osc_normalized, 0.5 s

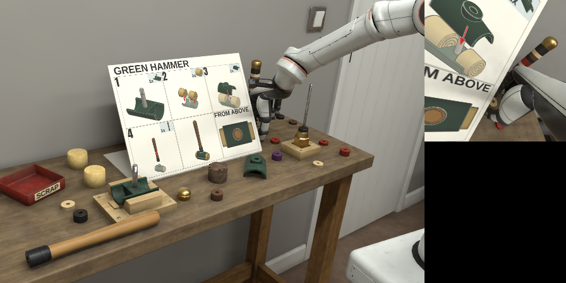R 720 84 24, 4 -1 -100, 98 -20 4, 20, tips 21 37 177, 21 95 178, 9 62 105, -14 57 94, -31 56 85. Base. Camera -366 848 561, 80 -44 -41, -45 -89 7

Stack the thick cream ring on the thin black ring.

[0.000, 0.000, 0.000, 0.000, 0.000, 0.000, 0.88, 0.001, 0.049, 0.000, 0.009, -0.061, 0.001, 0.000, 0.000, 0.000, 0.000, 0.000, 0.000, 0.000, 0.000, 0.000, 0.000, 0.000, 0.000]
